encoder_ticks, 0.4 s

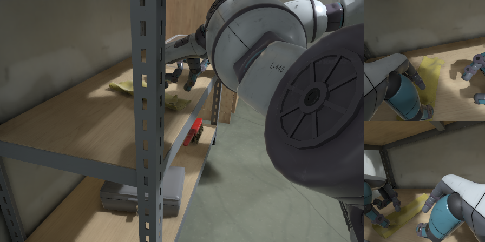R joints 15 38 0 99 111 -35 -39, 558 -301 511, 16 73 -66, 95 7 31, 15, tips 21 33 153, 23 83 155, 9 54 93. L joints 56 16 -70 106 -12 -74 92, 562 -181 500, 10 -35 -93, -98 -17 -4, 24, tips 21 -27 153, 22 -89 155, 9 -54 93. Torso joints 298. Camera 359 517 757, 22 -86 -45, -96 -27 4
2213,2479,2051,3175,3309,1644,1608,15,21,33,153,23,83,155,9,54,93,2683,2231,1255,3254,1906,1206,3092,24,21,-27,153,22,-89,155,9,-54,93,298

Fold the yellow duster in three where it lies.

2213,2479,2051,3175,3309,1644,1608,15,21,33,153,23,83,155,9,54,93,2686,2229,1255,3246,1897,1210,3104,24,21,-28,153,22,-89,155,9,-54,93,297
